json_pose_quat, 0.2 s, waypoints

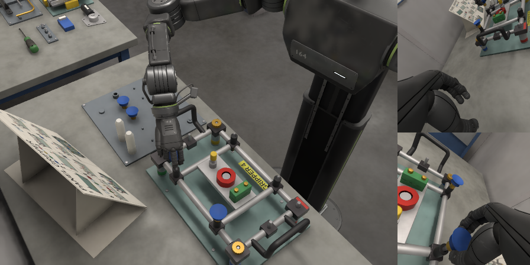R 515 -134 171, 0 0 -100, 56 83 0, 27, tips 13 18 104, 20 57 105, 6 57 105, -8 35 51, -18 34 46. L 435 508 234, 0 0 -100, -64 77 0, 32, tips 12 -17 104, 20 -61 106, 5 -62 105, -8 -34 55, -18 -33 50. Base. Camera 891 315 943, -47 -46 -76, -71 70 1
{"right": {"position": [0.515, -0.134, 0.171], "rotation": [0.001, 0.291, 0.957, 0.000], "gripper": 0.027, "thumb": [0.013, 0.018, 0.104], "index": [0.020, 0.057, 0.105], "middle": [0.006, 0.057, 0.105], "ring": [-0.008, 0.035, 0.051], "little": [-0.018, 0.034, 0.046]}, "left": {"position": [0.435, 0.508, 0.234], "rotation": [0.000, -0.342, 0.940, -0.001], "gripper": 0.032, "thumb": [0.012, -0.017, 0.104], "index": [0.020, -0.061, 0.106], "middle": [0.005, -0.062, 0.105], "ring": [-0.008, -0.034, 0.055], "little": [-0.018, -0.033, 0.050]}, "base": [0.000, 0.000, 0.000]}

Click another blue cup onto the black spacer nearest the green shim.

{"right": {"position": [0.515, -0.134, 0.164], "rotation": [0.018, 0.291, 0.957, 0.004], "gripper": 0.012, "thumb": [0.013, 0.022, 0.103], "index": [0.020, 0.055, 0.104], "middle": [0.005, 0.055, 0.104], "ring": [-0.008, 0.034, 0.052]}, "left": {"position": [0.435, 0.507, 0.235]}}
